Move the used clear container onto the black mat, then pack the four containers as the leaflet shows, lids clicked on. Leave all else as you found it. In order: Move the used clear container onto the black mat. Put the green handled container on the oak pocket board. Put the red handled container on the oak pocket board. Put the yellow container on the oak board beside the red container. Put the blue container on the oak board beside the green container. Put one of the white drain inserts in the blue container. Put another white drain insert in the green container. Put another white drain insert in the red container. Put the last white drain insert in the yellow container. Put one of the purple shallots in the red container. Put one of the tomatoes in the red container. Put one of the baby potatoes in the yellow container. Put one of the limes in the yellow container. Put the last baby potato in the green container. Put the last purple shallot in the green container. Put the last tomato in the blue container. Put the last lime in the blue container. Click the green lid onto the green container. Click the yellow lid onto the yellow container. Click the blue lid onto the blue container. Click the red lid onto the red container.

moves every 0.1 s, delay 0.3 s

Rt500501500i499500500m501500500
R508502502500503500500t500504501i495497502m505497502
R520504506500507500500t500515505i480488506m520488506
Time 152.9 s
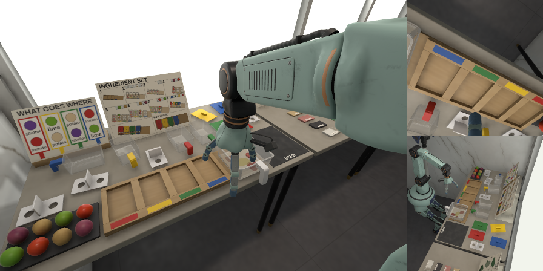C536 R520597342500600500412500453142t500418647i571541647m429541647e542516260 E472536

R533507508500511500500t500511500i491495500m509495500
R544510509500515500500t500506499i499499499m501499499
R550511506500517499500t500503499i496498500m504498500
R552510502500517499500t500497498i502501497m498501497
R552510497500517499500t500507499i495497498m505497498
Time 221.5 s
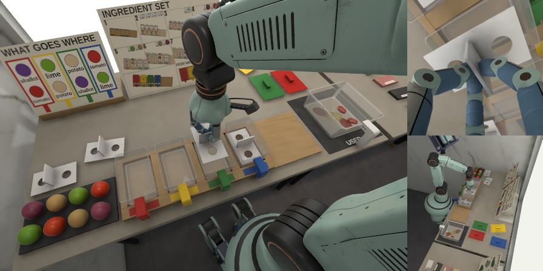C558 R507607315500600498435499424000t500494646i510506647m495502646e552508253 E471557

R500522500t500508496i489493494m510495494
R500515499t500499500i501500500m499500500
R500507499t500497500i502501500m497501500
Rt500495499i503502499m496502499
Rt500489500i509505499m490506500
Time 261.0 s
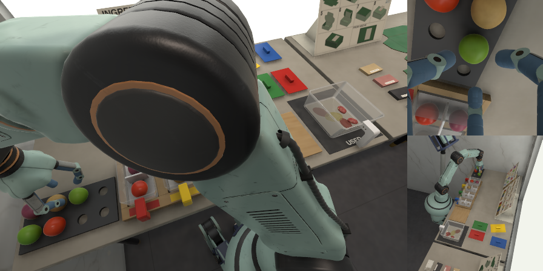C558 R415615282500600500484500599048t500468647i528516646m473516646e497526274 E471557

R502523500
R501523500t500505500i496498500m504498500
R501520500
R501516500t500505500m504498500
R500509500t500505500i496498500m504497500
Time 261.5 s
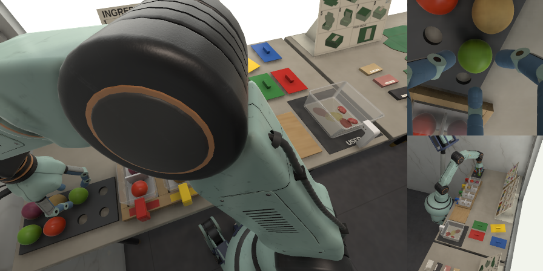C558 R415624282500600500484500599046t500469647i528516646m473516647e495527274 E471557

Rt500501500i501500500m504497500
Ri499500500m500499500
Rt500505498i495497498m504498498
Rt500509497i490495497m508496497
Ri491495497m508496497
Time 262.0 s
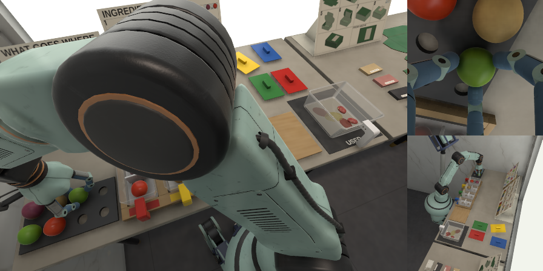C558 R415628282500600500484500599040t500472647i525515647m477513647e494528274 E471557

hold
hold
R500488500
R500473500
R501461499t500506498i494495498m505496498
R502456500t500505498i495496498m504497498
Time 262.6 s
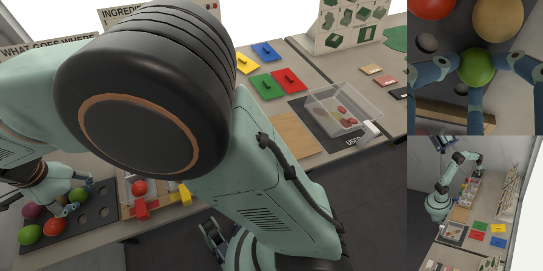C558 R416626282500600500484500599037t500474647i524514646m478513646e495528274 E471557

R501462500
R500473500t500506498i494495498m505497498
R500486500m506496498
hold
hold
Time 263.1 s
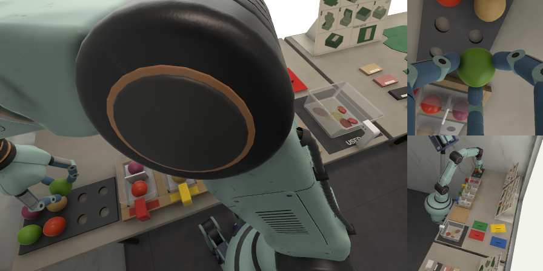C558 R416606282499600500484500599038t500473647i524514646m478513646e500523273 E471557

hold
R511499502500499500500t500505498i495496498m504497498
R524499504500498500500
R537498505500498500500
R545498506500497500500t500506498i494495497m505497498
R549499509500496499500i493495497m506496498
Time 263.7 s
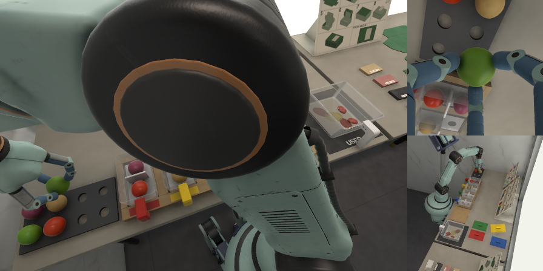C558 R420605283500600500483500599038t500473647i525514646m478513646e505521273 E471557

R550500512500496499500t500507498i492494497m507496497
R548500516500497499500
R546500520500497499500
R543500525500496499500
R541500529500496499500
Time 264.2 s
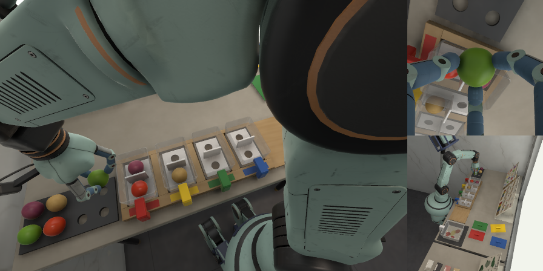C558 R445605288499600500477500597037t500473647i524514646m478513646e527512272 E471557

R537501531500497499500
R535502533500497499500
R534507533500497499500
R531512530501497499500
R519522518
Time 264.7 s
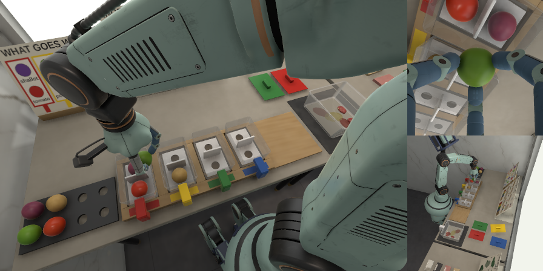C558 R467606303499600499470500596037t500474647i524514646m479513646e541509269 E471557

R507530507
R500527502
R500520501t500505498i494496498m505497498
R501510500t500502499i498499499m502499499
Rt500499500i501501500m499501500
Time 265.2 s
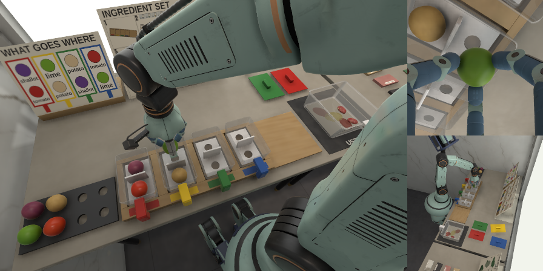C558 R478617313500600500467500594037t500474647i524514646m479513646e539510270 E471557

Rt500497500i503502500m497502500
Rt500497500
Rm497501500
hold
Ri503501500m496501501
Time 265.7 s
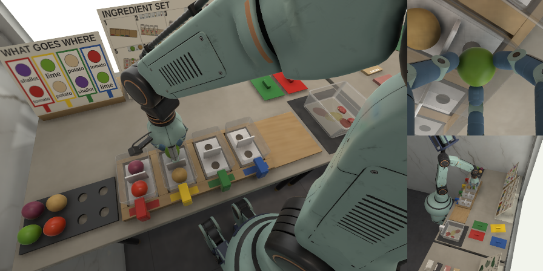C558 R478620313500600500467500594040t500472647i525515646m478514645e538510271 E471557

Rm496501501
Rt500498500m495501501
Ri503501501
R499499500
R497488497i503501501m495501501
R493477493500502500500m496501501
R482474483500506500500i499499500m499501500
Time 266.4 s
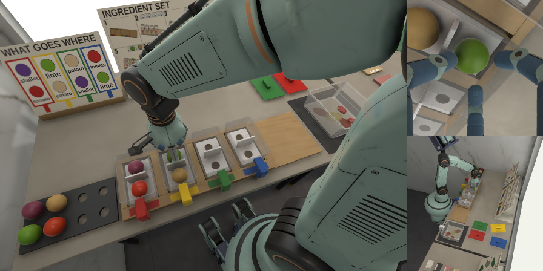C558 R478620313500600500467500594044t500470646i527516646m476514646e538510271 E471557

R470477475499510500500i498499500m501500500
R462484469499511500500m501500500
R458492466500512500500i499500500
R456497466500512501500m500501500
R456499469499512501500
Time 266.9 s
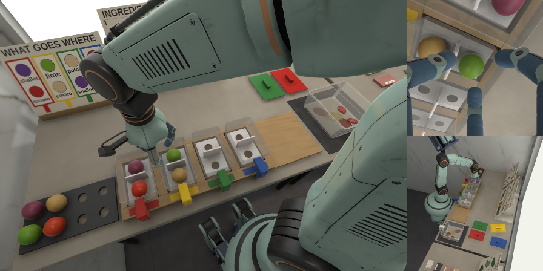C558 R466608302500600500479500598046t500469646i528515647m473515646e538510270 E471557

R453500473499513501500
R450500477499513501500
R449501480499513500500
R448503484499513501500t500499500m499500500
R448503488500513501500
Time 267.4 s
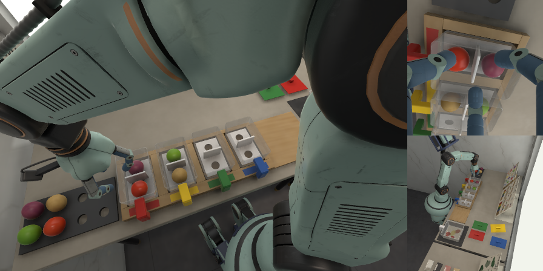C558 R441607286500600501503499600047t500469646i527516647m473516646e521514273 E471557

R449502490500512501500
R449505492500512501500
R452510494500511501500
R465516495500508501500
R481518496500505501500
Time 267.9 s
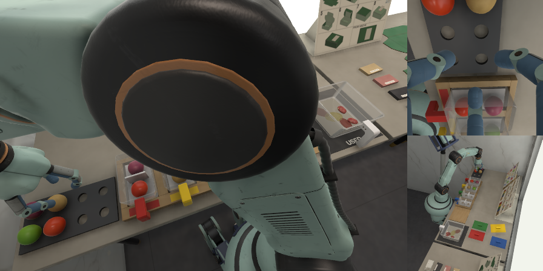C558 R412608279501600500527500596048t500468646i527516647m472516646e496526272 E471557

R493511498
R498503500
hold
hold
R499509500
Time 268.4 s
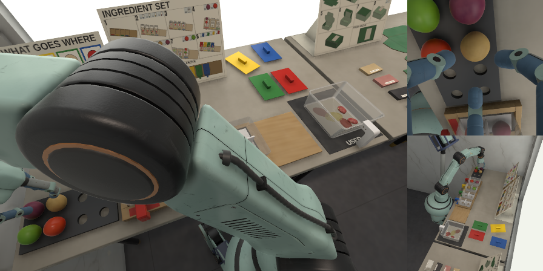C558 R402614278500600500535500594048t500468646i527516647m472516646e486533271 E471557

R498519500
R498523500
R499524500t500504500i496498500m504498500
R500521499
R501517499t500504500i496498500m504498500
R500509500t500504500i496497500m504498500
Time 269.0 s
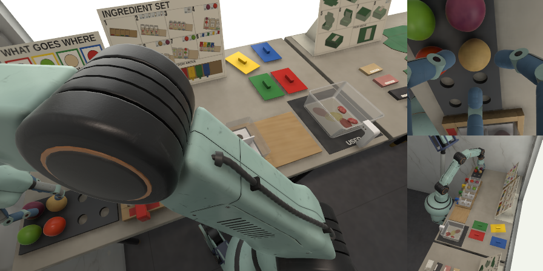C558 R401622278500600500535500594048t500468646i527516647m472516646e484536272 E471557

R500503500t500504500i499500500m499500500
Rt500501500i499499500m501499500
Rt500503499i495497498m506497498
Rt500506497i490494496m510494496
Rt500506498
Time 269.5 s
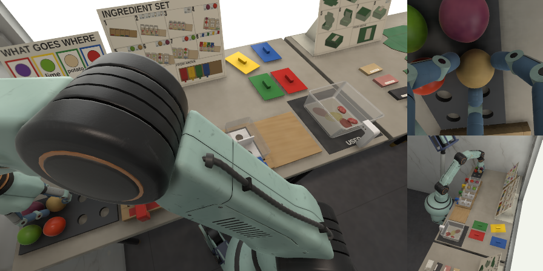C558 R401628277500600500535500594040t500473647i524514647m475515647e483537272 E471557

Ri491495497m509495497
hold
R500499500
R500489500
R501476500t500504499i493497498m507496498
R502463500t500503499i494498498m506497498
R502457500
R501464500
R500475500t500505498i493497497m507497498
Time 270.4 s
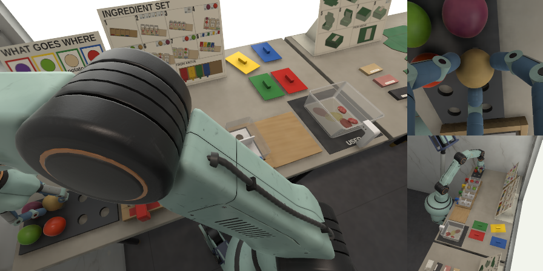C558 R402621277500600500535500594038t500473646i523513647m476514646e486534271 E471557

R499486500t500504498i494498498m506497498
hold
Ri494497498
hold
R502500501
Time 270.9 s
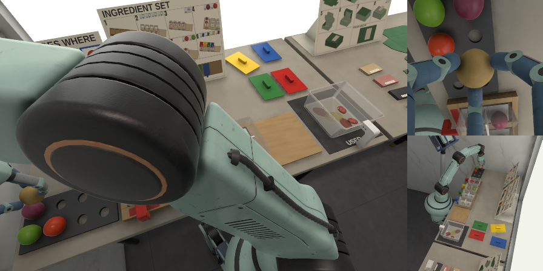C558 R402606277500600500535500594038t500474646i523513646m475514646e488532271 E471557

R513499503500498500500
R526497506500495500500
R539496509500493500500
R547498511500492500500t500505499i493497498m508497498
R551499511500491500500i492496497m509496497
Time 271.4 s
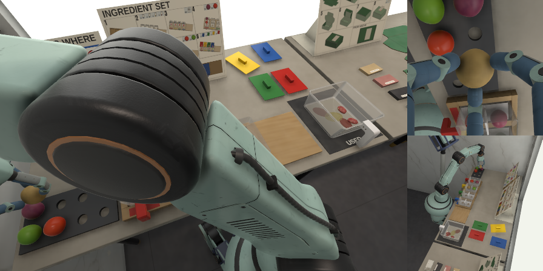C558 R406606278500600500533500594038t500473646i523513646m475514646e493528272 E471557

R553498511500490499500i491496497
R552498512500491499500t500505498
R551498515500491499500
R549498517500491499500
R548498518500491499500
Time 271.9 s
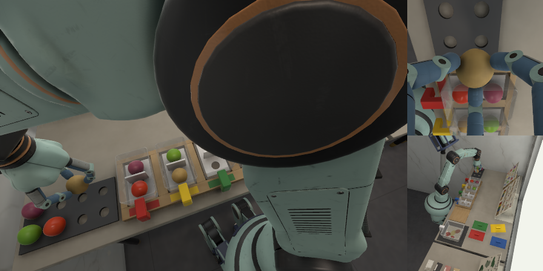C558 R432605284499600500517500599038t500474646i523513647m476514646e517515273 E471557

R548498520500490499500
R548498523500491499500
R546499525500491499500
R543499526500491499500
R542500527500491499500
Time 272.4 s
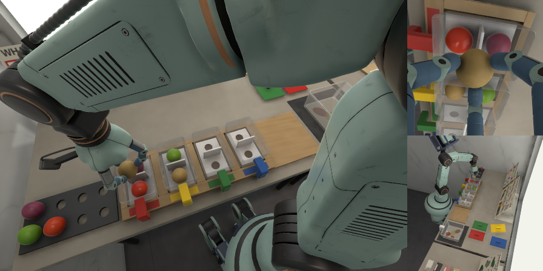C558 R460604294499600500499500600038t500474646i523513647m476514646e540509270 E471557

R543501529501491499500
R543501531501491499500
R543502532501491499500
R542503531500491499500
R540506529500492499500
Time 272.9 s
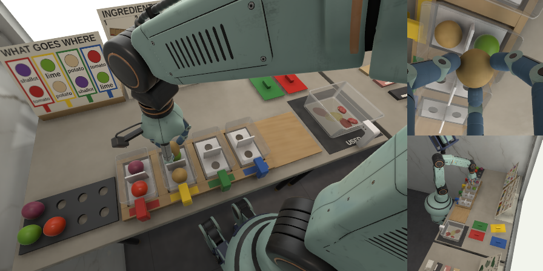C558 R485605309499600500482500598038t500474646i523513647m476514646e550508261 E471557

R527520519501495499500
R512532508
R502530503
R500522501t500504499i493497498m507497498
R500511500t500501499i498499499m502499499
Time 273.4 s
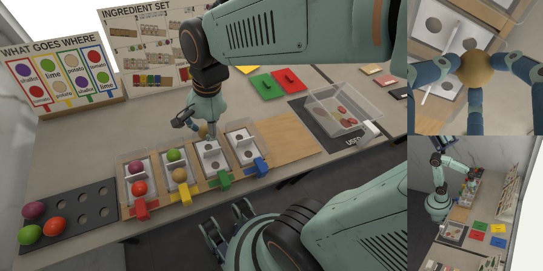C558 R503611322499600499469500595037t500474646i522513647m476514646e546508260 E471557

Rt500499500i501501500m499501500
Rt500497500i503502500m497502500
Ri502501500m498501500
Ri503501500
Rt500499500i502501500
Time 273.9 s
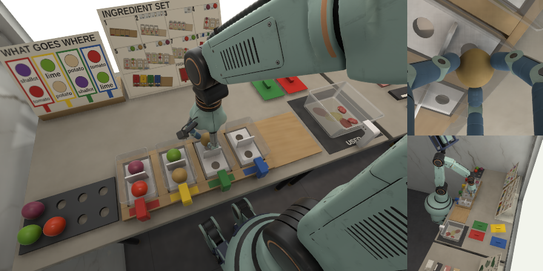C558 R504619322500600500469500595040t500473646i524514647m475515647e545508263 E471557

Rt500499500
hold
hold
R495488497500499500500
R488477492500497500500i502501500
R475475483500495500500i501500500
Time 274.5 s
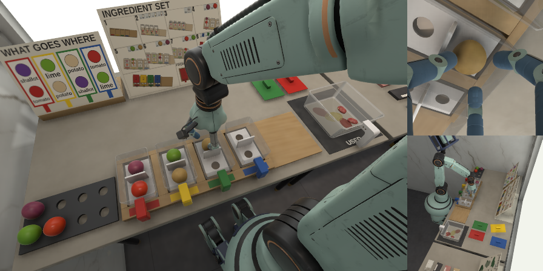C558 R504619322500600500469500595045t500470646i526515647m473516647e545508263 E471557

R463480475500493500500
R456486472500492500500t500499500
R456492472499492500500
R455496471499491500500
R452500470499491501500
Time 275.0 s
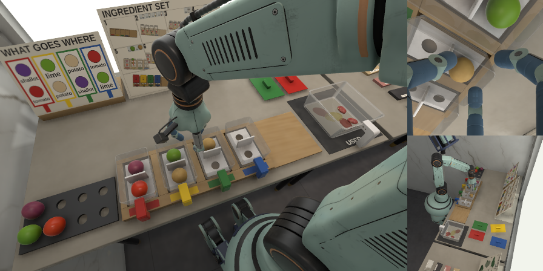C558 R488608312500600501459499591046t500470646i527515647m473516647e549508262 E471557

R452501471499491501500
R452501472499491501500
R451501474499491501500
R449501476499491501500
R448501478499491501500
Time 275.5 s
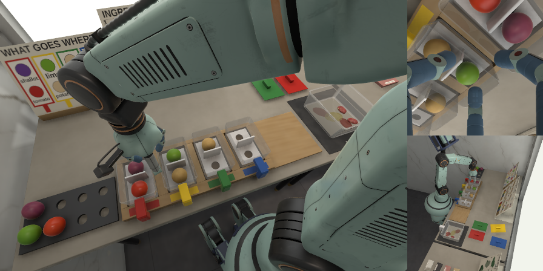C558 R463607296501600501444500583046t500469646i527515647m473516647e538510270 E471557

R448500480499491501500
R448501480499491501500
R447502482500491501500t500499501i501501500m499500500
R446502485500491501500
R446502487499491501500
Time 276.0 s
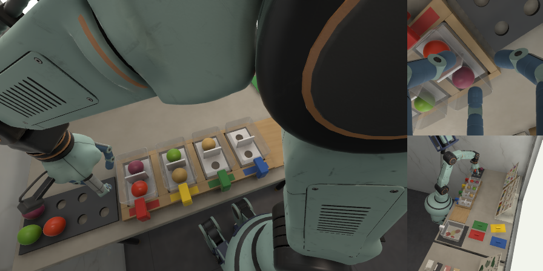C558 R435607284501600500431500572046t500469646i527515647m473516647e515516273 E471557

R446503488499491501500
R447505488500491501500
R448509488500491501500
R451512489500492501500
R464515492500494501500
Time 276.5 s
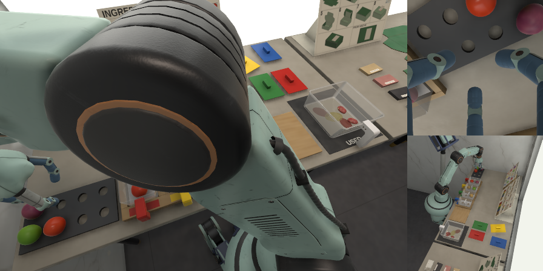C558 R405608277501600500420501560048t500468647i528516647m472516647e490530271 E471557

R478517495500496501500
R490511498
hold
hold
hold
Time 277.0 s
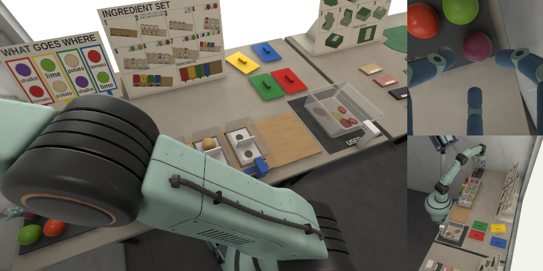C558 R388615273500600500414501551048t500468647i528516647m472516647e475546268 E471557

R500509501
R500518500
R500523500
R501523500t500506500i496497500m504498500
R501520499
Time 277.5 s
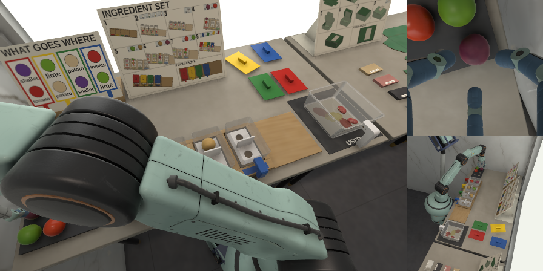C558 R388619273500600500414500552048t500468647i528516647m472516647e474546268 E471557

R500516499t500506500i495497500m504498500
R500509500t500506500i495498500m504498500
Rt500502499i495498500m501500500
Rt500505498i496498498m504497498
Rt500508496i492495496m508494496
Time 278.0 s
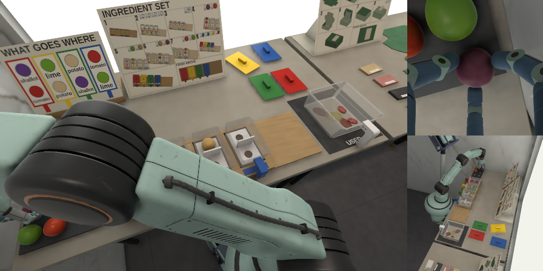C558 R388628273500600500414500552040t500473648i524514647m475514647e473547269 E471557

Rt500509497i492495496m509494496
Rm509495497
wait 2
R499490500
R499476500
R500461500t500507498i493496498m507495498
R501454499t500505498i494496498m506495498
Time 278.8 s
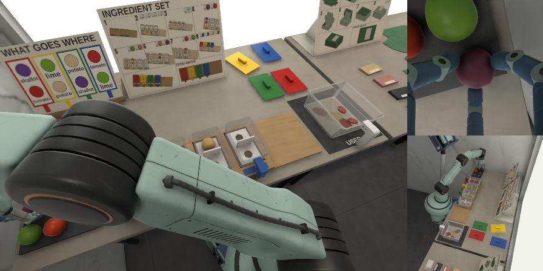C558 R388627273500600500414500552038t500474647i524514646m476514646e474547269 E471557

R500461499
R500474500t500506498m507495497
R500487501t500507498i493495497m508495497
hold
R500500500
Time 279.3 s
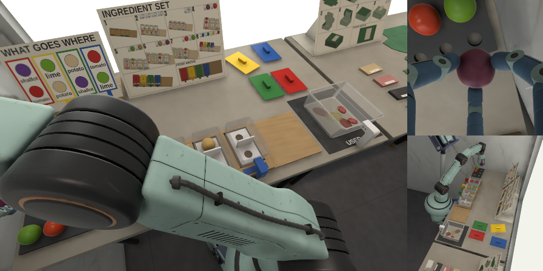C558 R389607273500600500414500551039t500473647i524514646m476514647e476544268 E471557

hold
R502500500
R514499501500502500500t500506498i494496498m506495498
R527497503500504500500
R541496505500506500500
R550497506500508500500t500507498i493495497m507495497
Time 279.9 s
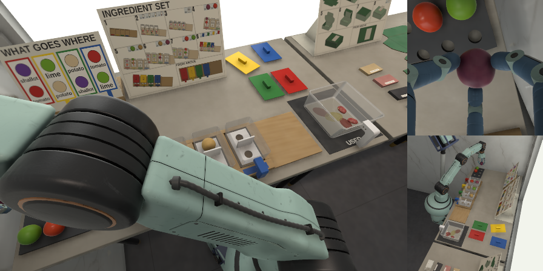C558 R390606273500600500414500552038t500474647i524514646m476514646e478542268 E471557

R553497506500509500500i492495497m508495497
R553498506500508499500m509494497
R553500506500508499500t500508497
R554501506500509499500
R554499506500509499500
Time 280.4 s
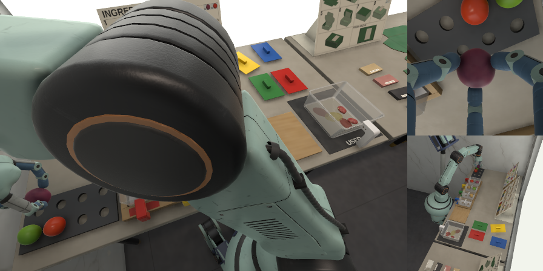C558 R414605276499600500422499563038t500474647i523514646m476514646e502522271 E471557

R552498508500508499500
R552499511500509499500
R552500512500509499500
R553499514500509499500
R553499515500509499500
